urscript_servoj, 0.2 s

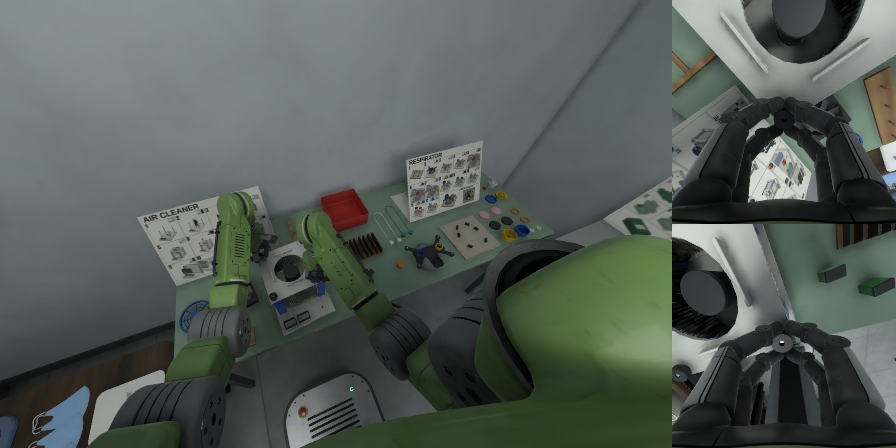R joints -15 -27 75 54 134 128 -107, 447 -100 175, 0 0 -100, -24 -97 0, 0, tips 19 -7 147, 18 8 147, -18 9 146, -18 -8 147. L joints -13 29 12 64 131 132 112, 592 76 175, 0 0 -100, -84 54 0, 0, tips 19 7 147, 18 -7 148, -18 -8 147, -18 8 147. Torso joints 847. Base. Head -21 52. Camera 105 -27 888, 58 -22 -79, -35 -94 0
servoj([-0.2584, -0.4743, 1.3085, 0.9507, 2.3444, 2.2369, -1.8716]) # right
rq_move(255) # right
set_thumb([0.019, -0.007, 0.147]) # right
set_index([0.018, 0.008, 0.147]) # right
set_middle([-0.018, 0.009, 0.146]) # right
set_ring([-0.018, -0.008, 0.147]) # right
servoj([-0.2346, 0.5030, 0.2176, 1.1115, 2.2944, 2.3087, 1.9539]) # left
rq_move(255) # left
set_thumb([0.019, 0.007, 0.147]) # left
set_index([0.018, -0.007, 0.148]) # left
set_middle([-0.018, -0.008, 0.147]) # left
set_ring([-0.018, 0.008, 0.147]) # left
set_torso([0.847])
set_base([0.000, 0.000, 0.0000])
set_head([-0.3596, 0.9013])

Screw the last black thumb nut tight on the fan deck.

servoj([-0.2581, -0.4418, 1.2348, 1.0199, 2.3157, 2.2837, -1.4382]) # right
set_thumb([0.019, -0.009, 0.146]) # right
set_index([0.018, 0.005, 0.147]) # right
set_middle([-0.018, 0.006, 0.146]) # right
set_ring([-0.018, -0.004, 0.147]) # right
servoj([-0.2351, 0.4871, 0.2615, 1.0753, 2.3038, 2.2972, 1.5000]) # left
set_thumb([0.019, -0.001, 0.143]) # left
set_index([0.018, 0.004, 0.142]) # left
set_middle([-0.018, 0.002, 0.142]) # left
set_ring([-0.018, -0.002, 0.143]) # left
set_head([-0.3586, 0.9013])
